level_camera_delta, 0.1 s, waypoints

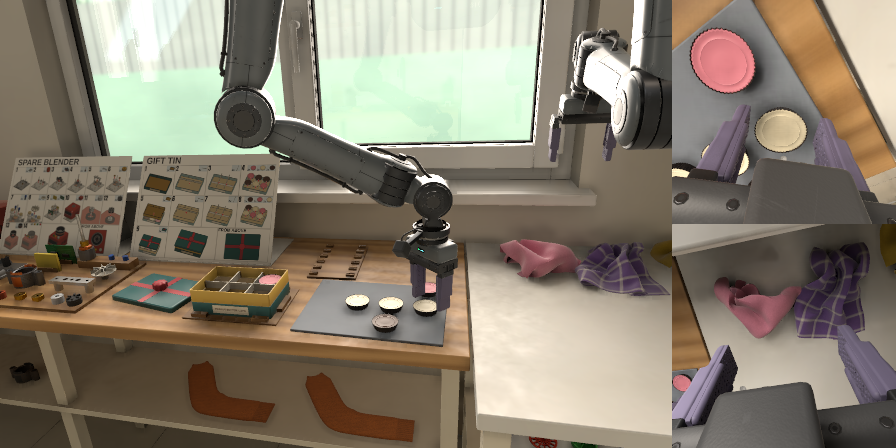R 502 214 972, 4 98 17, 97 0 -23, 94. L 162 453 824, 0 100 0, 53 0 -85, 60. Base. Camera 488, -2 33 94, 100 6 0

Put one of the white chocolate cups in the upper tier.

R500500500 L499509500500500500500 B500500500
